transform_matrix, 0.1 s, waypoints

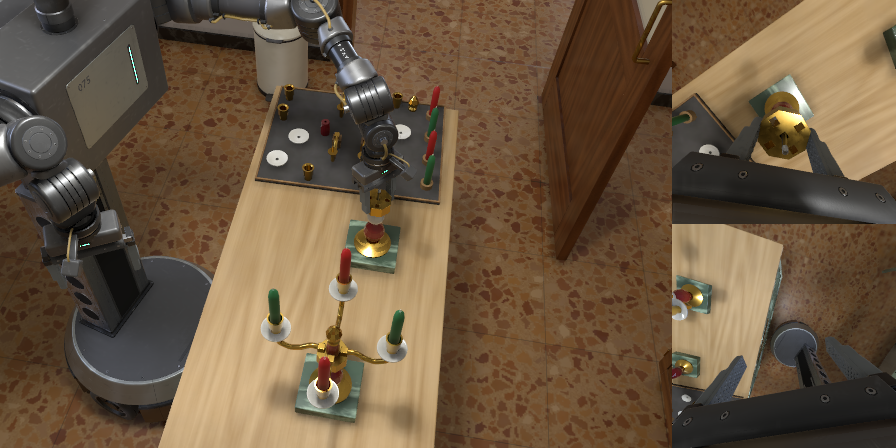R 360 -359 1240, 0 0 -100, -72 -70 0, 110. L 672 173 1011, 12 -7 -99, -50 -86 0, 59. Base. Camera 950 -783 2200, -23 57 -79, 91 41 4
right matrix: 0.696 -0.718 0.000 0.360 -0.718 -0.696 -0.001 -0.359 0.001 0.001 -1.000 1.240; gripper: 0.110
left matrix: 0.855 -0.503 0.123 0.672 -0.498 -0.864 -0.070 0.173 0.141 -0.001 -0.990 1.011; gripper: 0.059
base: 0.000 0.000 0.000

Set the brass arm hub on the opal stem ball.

right matrix: 0.699 -0.715 0.000 0.361 -0.715 -0.699 -0.001 -0.359 0.001 0.001 -1.000 1.240
left matrix: 0.855 -0.505 0.120 0.672 -0.501 -0.863 -0.068 0.172 0.138 -0.002 -0.990 1.009; gripper: 0.047
base: 0.000 0.000 -0.001
